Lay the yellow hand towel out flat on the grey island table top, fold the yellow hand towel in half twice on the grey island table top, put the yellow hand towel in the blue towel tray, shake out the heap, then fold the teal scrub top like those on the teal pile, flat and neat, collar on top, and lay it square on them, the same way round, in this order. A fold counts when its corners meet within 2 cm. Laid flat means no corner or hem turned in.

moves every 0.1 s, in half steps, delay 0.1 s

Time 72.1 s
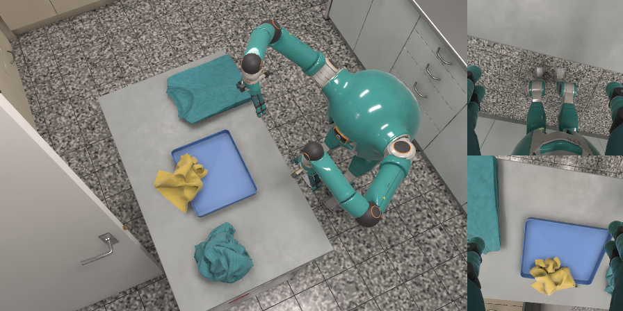C566 R513869474500600500557500418126t500425646i512574647m488574647e533846537 L567913411500600500443500582126t500575645i512426647m488426647e614882360

hold
L504476487496500504500e518472495
L507442466491500513500e546432491
L509418451488500519500e569410492
L510414447488500519500e575414498
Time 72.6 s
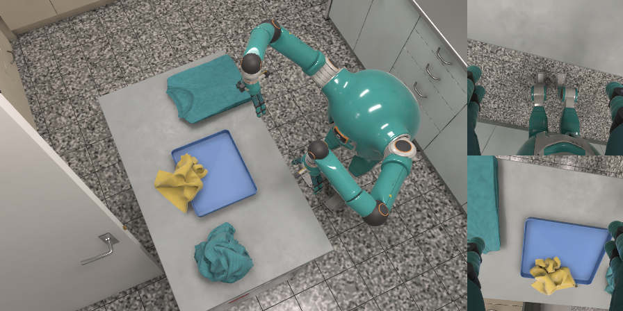C566 R513869474500600500557500418126t500425646i512574647m488574647e533846537 L567903405492599494443500582126t500575645i512426647m488426647e623870359

L512414448488500519500e577422502
L514414448487500520500e568438502
L514416445485500519500
L511414446487500518500
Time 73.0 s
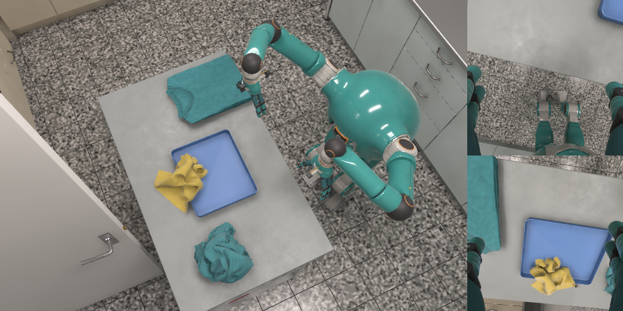C566 R513869474500600500557500418126t500425646i512574647m488574647e533846537 L570887395479597486443500582126t500575645i512426647m488426647e635858359

L510412447487500518500
L512412448485500519500e537478504
L512414448487500520500
L510416450487500520500
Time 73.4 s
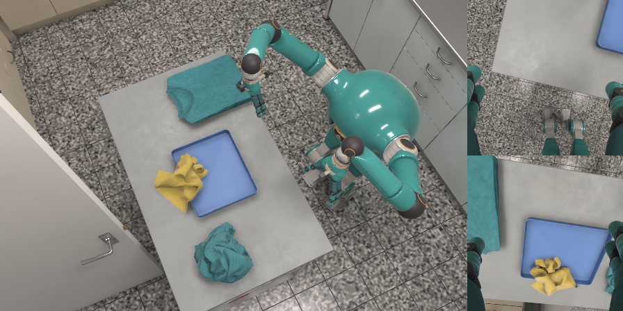C566 R513869474500600500557500418126t500425646i512574647m488574647e533846537 L572868383466591477444500583126t500575645i512426647m488426647e643854359

L507418450485498519500
L507416450485498519500
L510414450485500519500
L513414450485500519500
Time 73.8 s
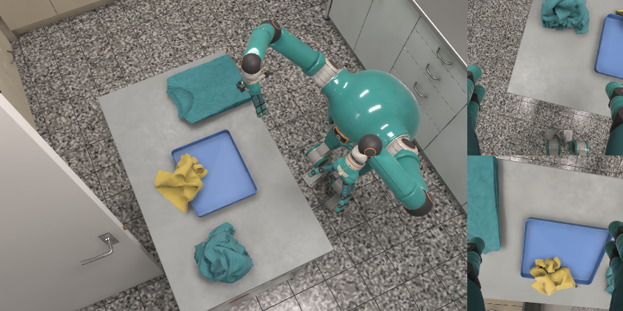C566 R513869474500600500557500418126t500425646i512574647m488574647e533846537 L574847371452582467443500582126t500575645i512426647m488426647e649850361

L512416451487500520500
L509416451487500520500
L510416450485500519500
L510414450485500519500
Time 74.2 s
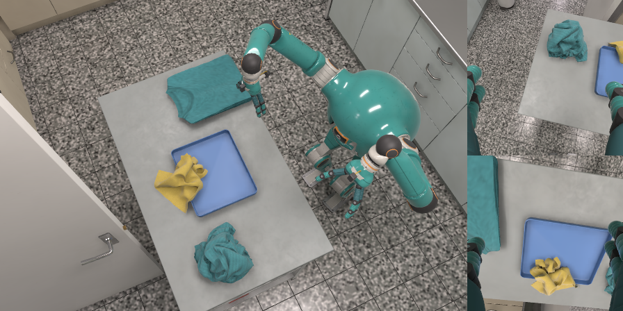C566 R513869474500600500557500418126t500425646i512574647m488574647e533846537 L576828360441570460444500583126t500575645i512426647m488426647e651846363

L509416449487500520500
L509418446487498520500
L506442457488498516500
L503474481
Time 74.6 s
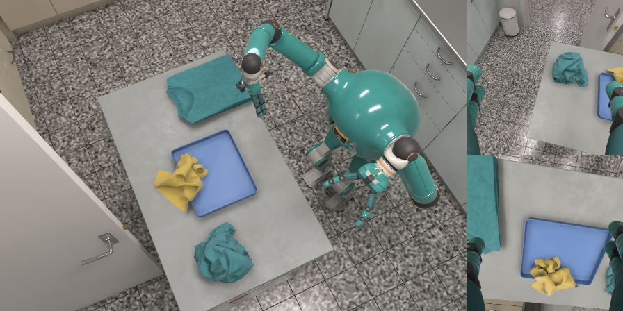C566 R513869474500600500557500418126t500425646i512574647m488574647e533846537 L578813350434559455443499582126t500575645i512426647m488426647e652843365

hold
hold
hold
hold
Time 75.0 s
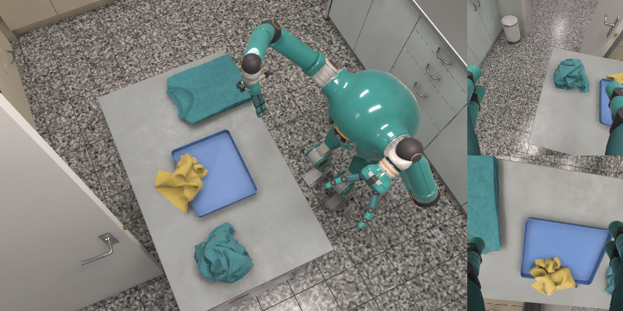C566 R513869474500600500557500418126t500425646i512574647m488574647e533846537 L578811349433557453443500582126t500575645i512426647m488426647e652843366

R487492505497486506500
R474484511495472512500
R468480514495466514500
R470480516497466516500
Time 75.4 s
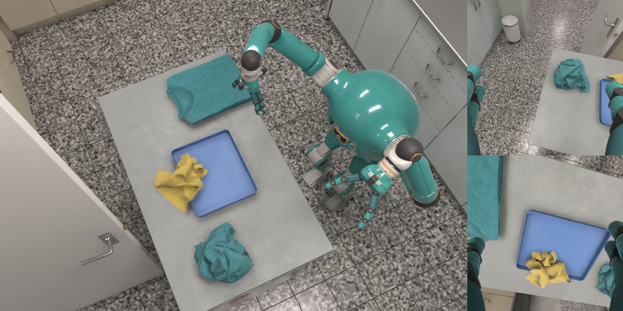C566 R509867476495600497567502426126t500425646i512574647m488574647e533847538 L578811349433557453443500582126t500575645i512426647m488426647e652843366

R471480514497466516500
R471480517498466517500
R471478517499466518500
R471478520501468517500
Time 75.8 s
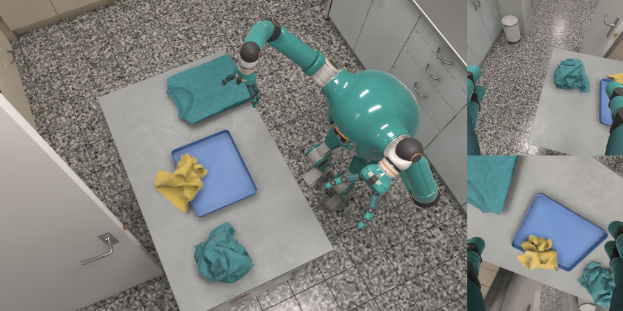C566 R503862479484598493583509445126t500425646i512574647m488574647e533848540 L578811349433557453443500582126t500575645i512426647m488426647e652843366

R471478520501470517500
R473480521502470518500
R474480520505470518500
R474478523505470518500
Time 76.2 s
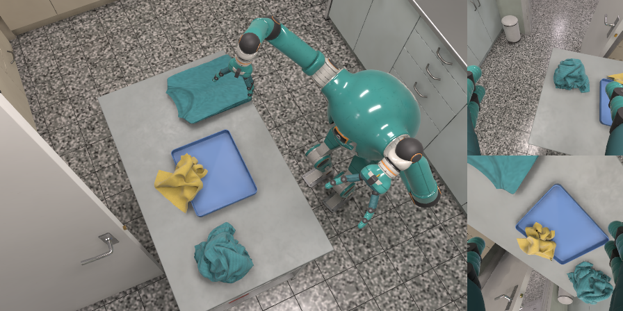C566 R496857484473595489592523469126t500425646i512574647m488574647e534848544 L578811349433557453443500582126t500575645i512426647m488426647e652843366

R473476524506470517500
R473476527506470517500e495510509
R473478527508472518500
R474480528511474518500
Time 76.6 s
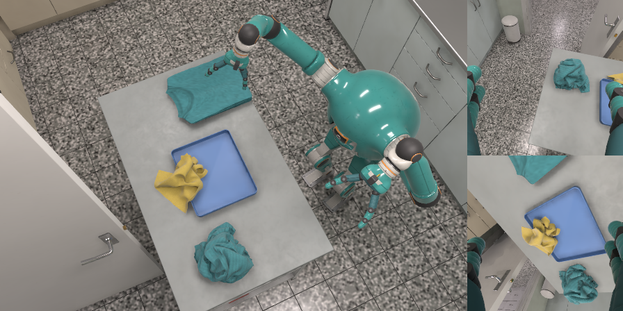C566 R489852489463592486593536491126t500425646i512574647m488574647e533850546 L578811349433557453443500582126t500575645i512426647m488426647e652843366

R477476528511474518500
R479474529511474518500
R479476532511474518500
R479478532514474518500
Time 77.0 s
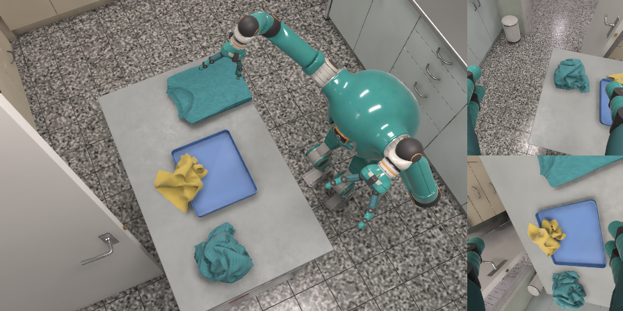C566 R485847494455588485588546510126t500425646i512574647m488574647e534850548 L578811349433557453443500582126t500575645i512426647m488426647e652843366

R479478532515476516500e498508509
R480478534515478516500
R479480535515478516500
R479478538516478518500e500508508
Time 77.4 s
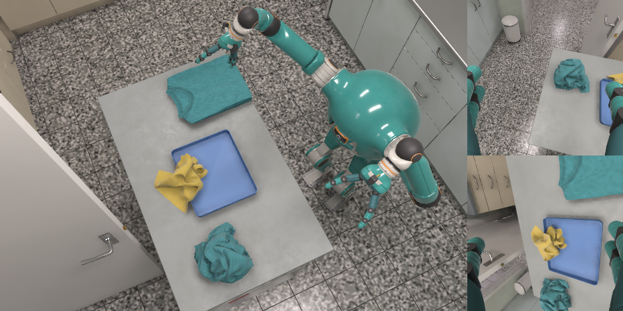C566 R480842503446583486577555532126t500425646i512574647m488574647e534852551 L578811349433557453443500582126t500575645i512426647m488426647e652843366

R482478538518478516500 L500500500
R485480538519480515500
R484478539519480515500
R484480542519482515500e499508510
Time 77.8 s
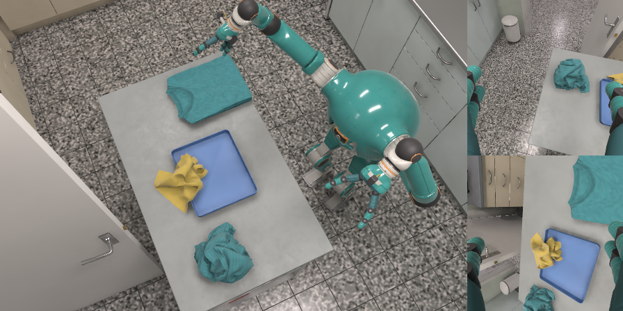C566 R476837511439578487564557552126t500425646i512574647m488574647e535853553 L578811348433557453443500582126t500575645i512426647m488426647e652843366

R484482542522482514500
R484482542522482514500
R487482545522482512500
R488484549522484512500e499510510
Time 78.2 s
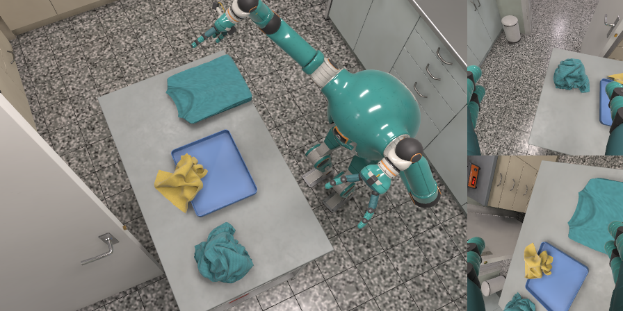C566 R472833521433574491550554568126t500425646i512574647m488574647e535854556 L578811348433557453443500582126t500575645i512426647m488426647e652843366

R488486549523484513500
R488486549525486512500
R491484549525486509500e499506507
R492486544525486509500
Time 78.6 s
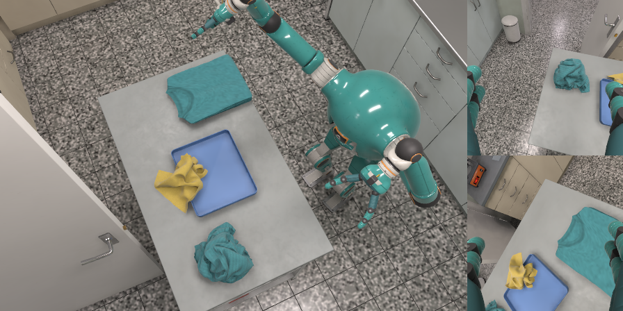C566 R470830531428569495537544582126t500425646i512574647m488574647e535856558 L578811349433557453443500582126t500575645i512426647m488426647e652843366

R494490546526486507500
R495488550526488507500
R496490553526488507500e500508508
R496492553527488506500
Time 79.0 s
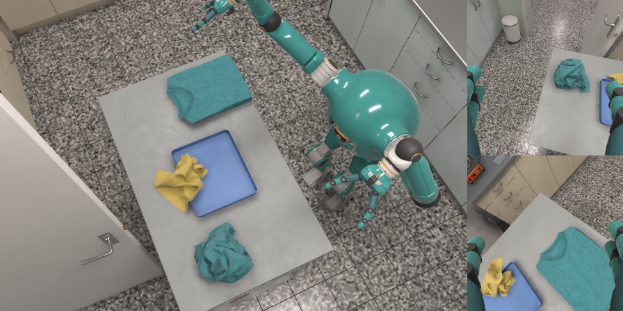C566 R468827542425566501526529592126t500425646i512574647m488574647e536857560 L578811349433557453443500582126t500575645i512426647m488426647e652843366

R497494551529488504500
R497494551527488503500e500510508
R498496552527490503500
R501498550526492502500e499512507
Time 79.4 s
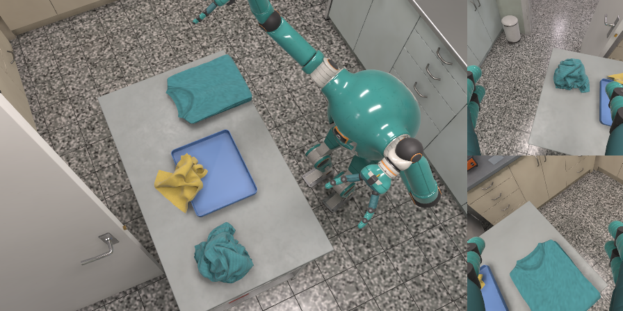C566 R468826552423563506518513598126t500425646i512574647m488574647e536858562 L578811349433557453443500582126t500575645i512426647m488426647e652843366

R502498531516494501500
hold
R500500500501500501500
hold
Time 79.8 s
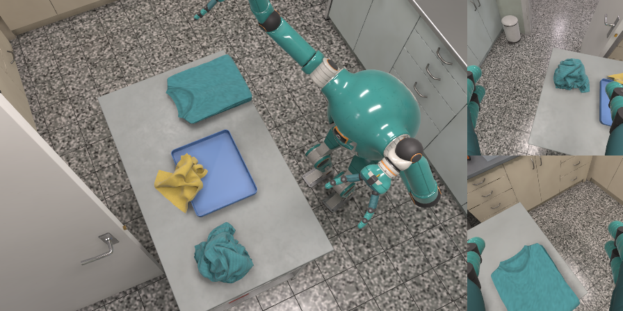C566 R468826557422562509514503599126t500425646i512574647m488574647e536860563 L578811348433557453443500582126t500575645i512426647m488426647e652843366

R500500500
R500498500 L500498500
R502486504e500488497 L503486503e499490501
R503470506499500501500e503474497 L506470505e497476503
R504454504e504460498 L506456505499500501500e497464506
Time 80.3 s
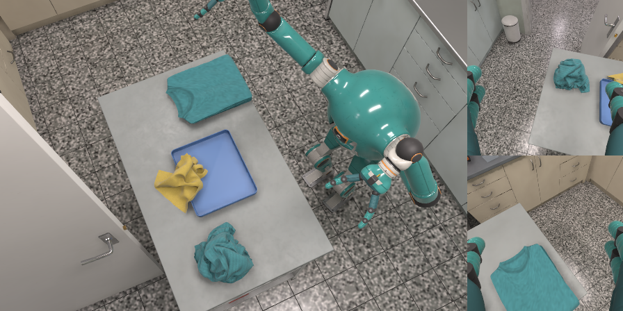C566 R468824558422562509515503599126t500425646i512574647m488574647e536857563 L578809349432557453443500582126t500575645i512426647m488426647e652840366

R506446503e504450493 L504446504e495456509
R504440501e505444491 L504438501499500501500e496448513
R501446501499500501500e507446498 L504444501e503448511
R501454501e510454507 L501456501e509454505
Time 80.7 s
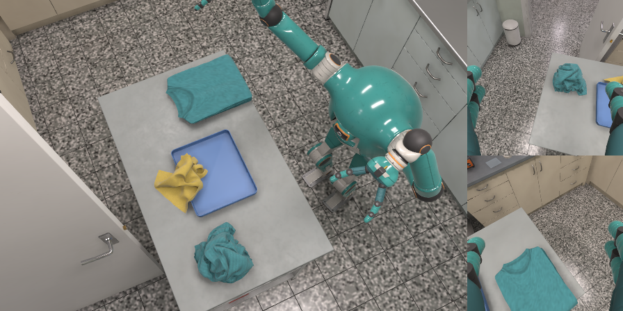C566 R469811559421561509514504599126t500425646i512574647m488574647e537845561 L580796350432556453443500582126t500575645i512426647m488426647e651829369

R501456501e512454508 L501456501e509456505
R500458500e513452509 L500458500e510454507
R497462497e513454509 L497462497e510456507
R493474496501500499500e512462514 L491476495501500499500e511464502
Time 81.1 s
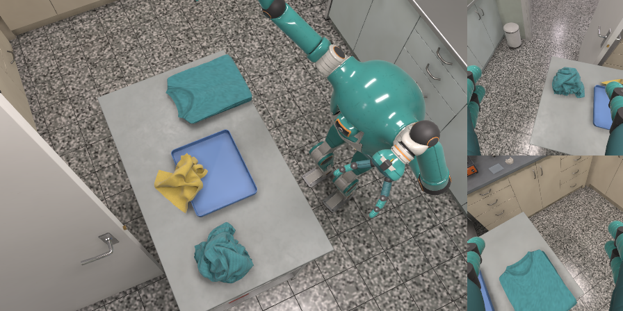C566 R469802559421561509514505599126t500425646i512574647m488574647e540835563 L580787350432556453443500582126t500575645i512426647m488426647e653820370

R490492493503500497500e509476517 L488494492e508478497
R490504493 L488508492501500499500
hold
hold
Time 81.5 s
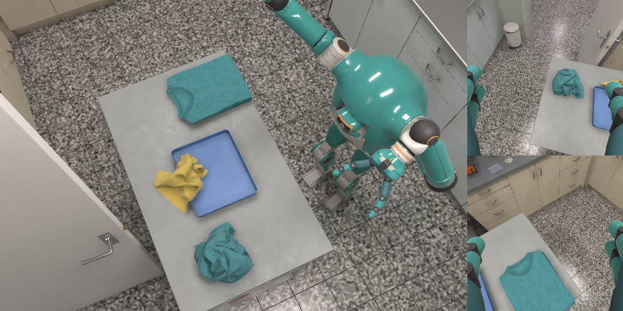C566 R467801558422562510515503599126t500425646i512574647m488574647e541833565 L578786348433557453443500582126t500575645i512426647m488426647e654818370

hold
hold
R513520471500498492500 L498526509505498494500
R525544439499496486500 L494554516512494489500
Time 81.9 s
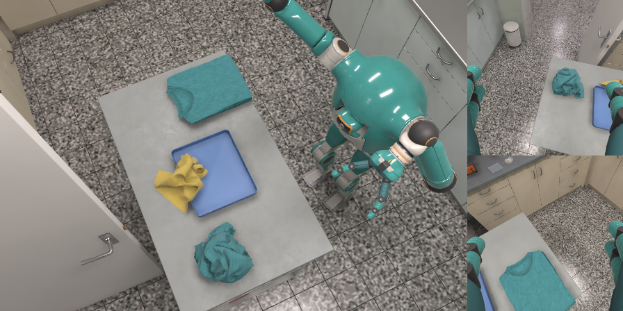C566 R468801557422562509514503599126t500425646i512574647m488574647e541833565 L578786349433557453443500582126t500575645i512426647m488426647e654818369

R530554425501494484500e504510514 L490566518514492488500
R532554426501494482500e512498519 L491564519514492488500e507508493
R533556430499494480500e513494515 L495566523513492485500
R533556430499494480500e510494509 L497562524514492488500e514502496
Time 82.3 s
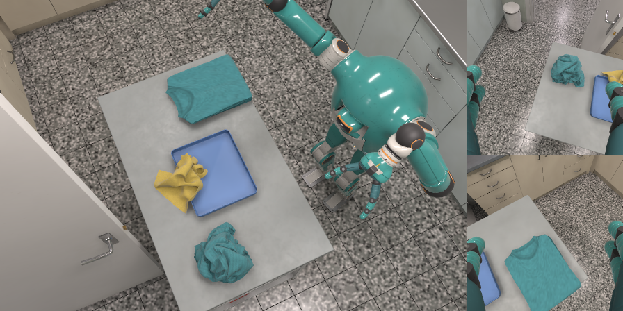C566 R473811543429570508511501599126t500425646i512574647m488574647e541834567 L576799352440567456439498579126t500575645i512426647m488426647e654821367

R532560429501494482500 L490570520515492487500
R530560428501492482500e498500496 L491566519515494487500e504504496
R530560428498492482500 L490564520515494487500
R531560431498494482500 L490564520514492488500e498506496
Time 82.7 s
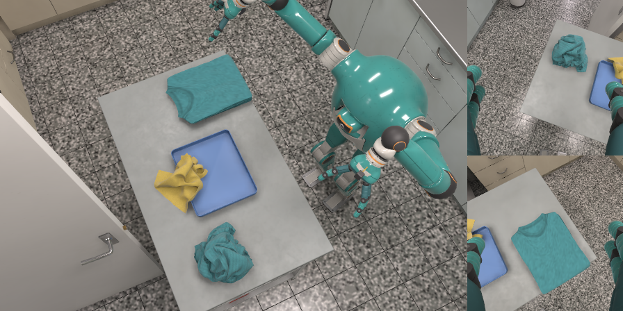C566 R482826526440580505506499600126t500425646i512574647m488574647e542834568 L574816357451577460434496575126t500575645i512426647m488426647e655822366

R526560429501494482500 L487568520514492488500
R523558427501494482500 L488568519514494488500
R526558426501494482500 L488570519515494487500
R530558428501494482500 L488568519515492487500
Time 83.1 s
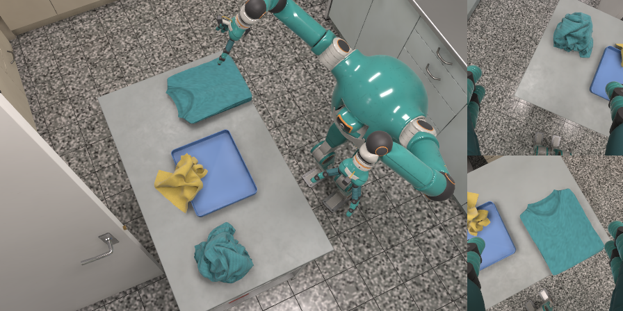C566 R488839510450587503502498600126t500425646i512574647m488574647e538834563 L572831362460585466429494570126t500575645i512426647m488426647e653825364

R532560429498494482500 L490566520512492487500
R533560430498494482500 L491568519512494487500
R533560430501494482500e486500468 L490568520515494487500
R532560426501492482500 L488566519515492487500e483516495
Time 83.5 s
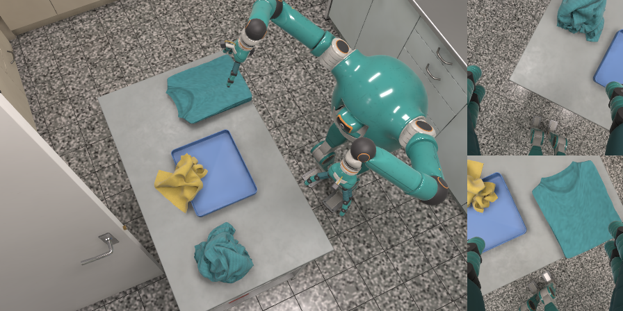C566 R494851497461592501498498600126t500425646i512574647m488574647e535835558 L570844366469591472425495566126t500575645i512426647m488426647e650828363

R530560428499492483500e480506460 L490564518514492488500
R529556429499494483500 L488562519514492488500
R526564429501494482500 L488572519515492487500
R526556426499494483500 L488564519514492488500
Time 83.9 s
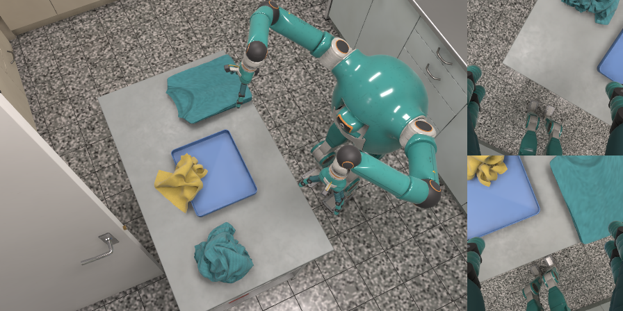C566 R502864481473596500493498600126t500425646i512574647m488574647e531836549 L568858370480596480421496561126t500575645i512426647m488426647e646832362

R529556426499494483500 L491566519514494488500
R530554428501494482500 L492570517514494488500
R530554428501494482500e486512441 L491570516514492488500
R532558426499494483500 L491570516514492488500e480522498
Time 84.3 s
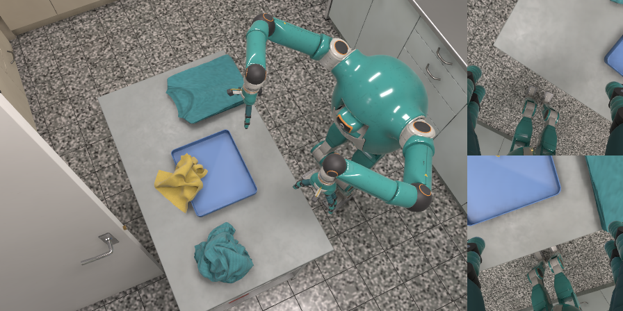C566 R508876466486599500488499599126t500425646i512574647m488574647e527840537 L566873374489599489417497556126t500575645i512426647m488426647e641838361

R532558426499494483500 L491568516514492488500
R529552432499494483500 L492560515512494489500
R516536458 L495542509508496491500
R505512486
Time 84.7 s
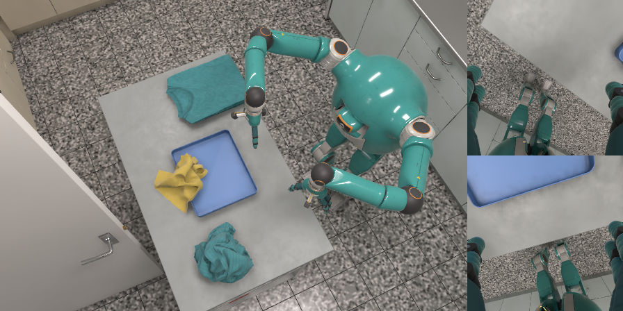C566 R516890449500600500484500599126t500425646i512574647m488574647e525844522 L564889378500600500414500551126t500575645i512426647m488426647e636844360

L501498501
R501498501
hold
B506498497
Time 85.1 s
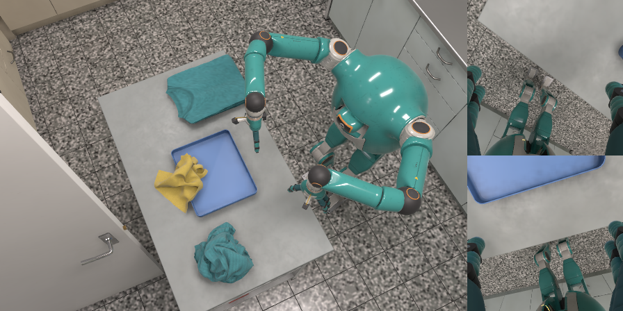C566 R516890448500600499484501599126t500425646i512574647m488574647e525844522 L565889378500600500414500551126t500575645i512426647m488426647e636844360

L500500500 B517494492
B530489487
B541485482
B549481478
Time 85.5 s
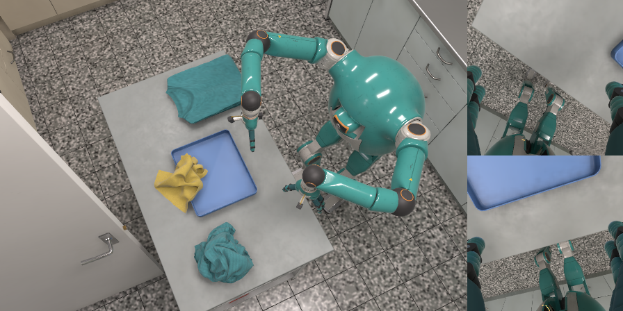C566 R507889450499600499486501599126t500425646i512574647m488574647e514844523 L553889378500600500415500553126t500575645i512426647m488426647e620844358

B555479475
B559477473
L499500501 B560477472
B558477473
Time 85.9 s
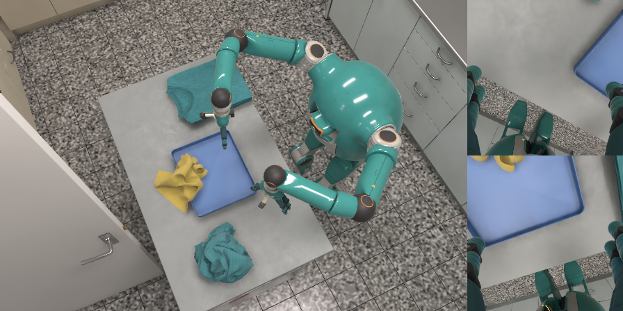C566 R478890455500600499494501600126t500425646i512574647m488574647e492844528 L519889380500600500420500559126t500575645i512426647m488426647e583844354

B554479475
B547482478
B538486482
B528490487
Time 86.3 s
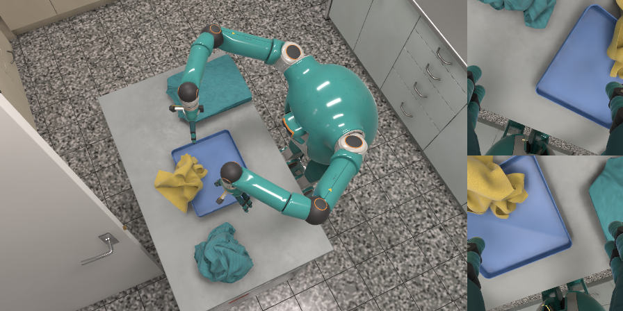C566 R452890462500600499501501600126t500425646i512574647m488574647e473844533 L488890384501600500424501565126t500575645i512426647m488426647e553844354

B516494493
hold
hold
hold
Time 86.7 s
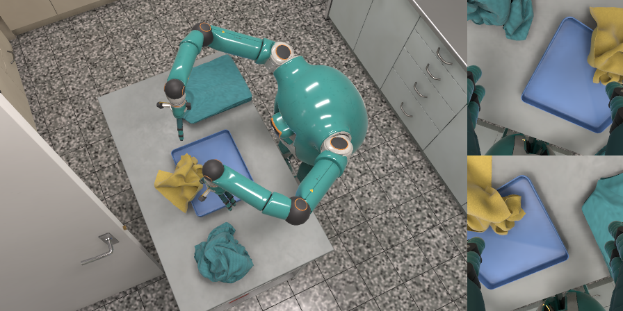C566 R446890464500600499503501600126t500425646i512574647m488574647e469844534 L480889386501600500425501567126t500575645i512426647m488426647e547844354

hold
hold
hold
hold
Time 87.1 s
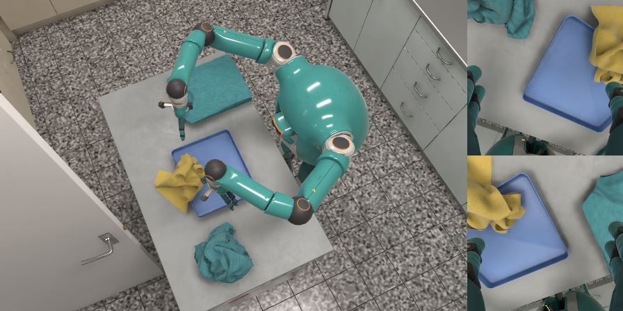C566 R446890464500600499503501600126t500425646i512574647m488574647e469844534 L481889386500600500425500566126t500575645i512426647m488426647e547844354

hold
hold
hold
hold
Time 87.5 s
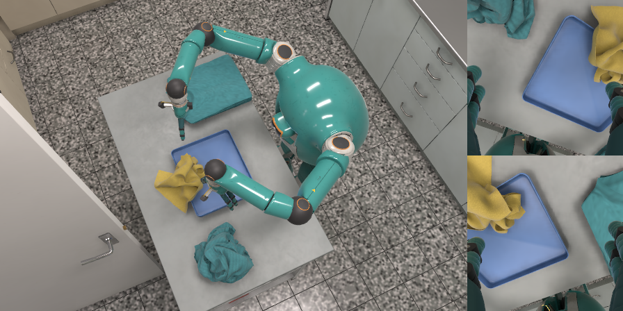C566 R447890464500600499503501600126t500425646i512574647m488574647e469844534 L481889386500600500425500566126t500575645i512426647m488426647e547844354

hold
hold
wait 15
R482524478498490511500t500505500i500495500m500495500 L473526503495510509500t500495500i500505500m500505500
R461550457497480521500t500509500i500491500m500491500 L446552505487518518500t500491500i500509500m500509500
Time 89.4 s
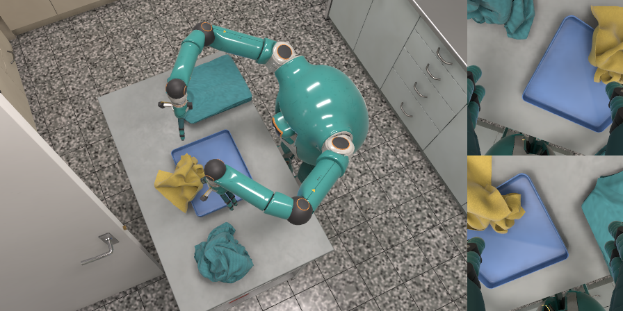C566 R445891462496600498500502600126t500426646i512573647m488573647e469845533 L479891386498600498427499568126t500574646i512427647m488427647e546845354

R452566449497478524500t500511500i500489500m500489500 L434566508484522521500t500488500i500512500m500512500
R451564447496478526500t500510500i500489500m500489500 L434562508484524523500t500490500i500511500m500511500
R454562450494476527500t500508500i500489500m500489500 L438562506484524523500t500492500i500511500m500511500
R455560451494476527500t500506500i500489500m500489500 L439560507484522523500t500494500i500511500m500511500
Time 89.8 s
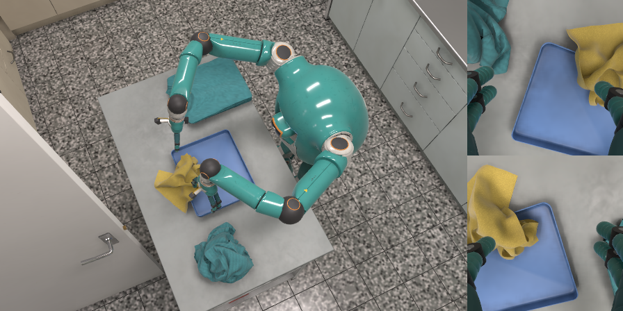C566 R435905451479598494483503598102t500439646i512558647m488558647e467852526 L464905387481598488440498580102t500561646i512442647m488442647e540851357

R455560451494478527500t500506500i500489500m500489500 L439560507486522522500t500495500i500511500m500511500
R454560450494478527500t500506500i500489500m500489500 L438562506486522522500t500494500i500511500m500511500
R452560449494476527500t500507500i500489500m500489500 L438564506484524523500t500493500i500511500m500511500
R455556451494478524500t500508500i500490500m500490500 L444560508486522522500t500492500i500510500m500510500
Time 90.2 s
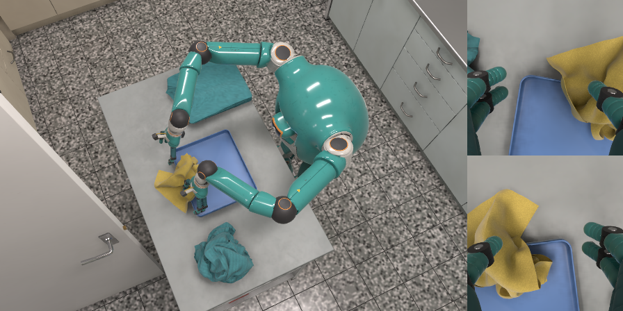C566 R424918440463592485466501594081t500447646i512545647m488545647e465859520 L451918388464592482455499589082t500554646i512455647m488455647e535859359

R472534469495486517500t500508500i500496500m500496500 L466536504492514515500t500491500i500505500m500505500
Rt500509500i500496500m500496500 Lt500491500i500504500m500504500
Rt500509500 L500500500t500491500
Rt500500499i500496499m500496499 Lt500500499i500504500m500504500
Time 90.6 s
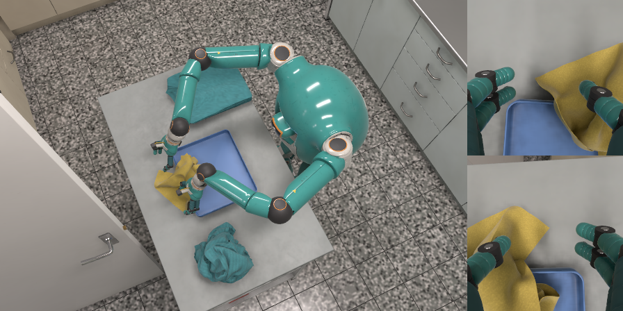C566 R421922436457588481460500592065t500457646i512539647m488539647e465862518 L446923389457588482460500592065t500543646i512461647m488461647e534862360

Rt500512498i500487498m500487498 Lt500488498i500513498m500513498
Rt500502500i500498500m500498500 L499500499t500497499i500503499m500503499
R497508494503500494500t500513498i500493499m500493499 L496506499503500494500t500486499i500508499m500508499
R491522486506500487500t500504501i500500501m500500501 L490520502506500484500t500496501i500499501m500499501
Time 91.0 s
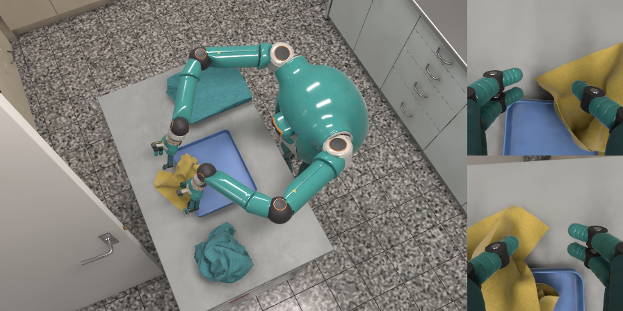C566 R420923435458589482460500592052t500464645i512533646m488533646e465863517 L446923389458589482460500592050t500536645i512468646m488468646e534862361

R485534478509500478500t500505500i500496500m500496500 L485532505507500477500t500496501i500504501m500504501
R483538477510500477500t500504501i500496501m500496501 L480534504510500474500t500496501i500504501m500504501
R485536475509500478500t500511500i500489500m500489500 L482532502512498475500t500491500i500508500m500508500
R487534475509500478500t500510498i500493499m500493499 L483532504512498475500t500488497i500508498m500508498
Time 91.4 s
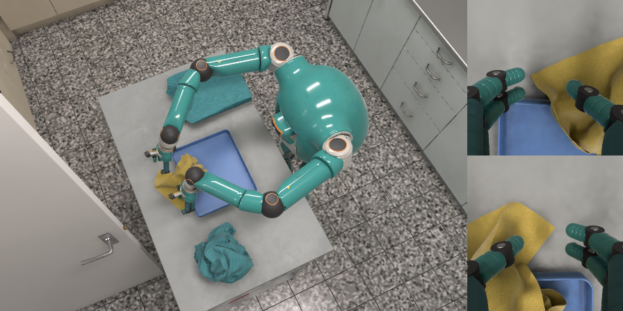C566 R418931431473596488460500592038t500472646i512527647m488527647e467868504 L443930390475596489460500592038t500528646i512473647m488473647e526867369

R492536479508500483500t500502500i500498500m500498500 L489534503509500481500t500497500i500503500m500503500
R497538489t500503499i500497499m500497499 L494536503t500498500i500501500m500501500
R499536499t500514496i500488497m500488497 L500536500t500487496i500510497m500510497
R499534501t500502501i500498501m500498501 L500534500t500498500i500502500m500502500
